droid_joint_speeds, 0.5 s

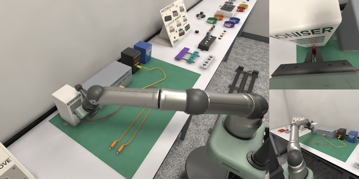R joints -58 64 -51 47 36 53 28, 689 462 858, 51 8 -86, -1 -100 -10, 11. Torso joints 368. Base. Camera 177 762 1525, 42 -61 -68, -82 -57 0

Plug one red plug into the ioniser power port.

[-0.02, -0.02, 0.00, 0.05, -0.01, -0.02, -0.01, 1.00, 0.000, 0.000, 0.000, 0.000]
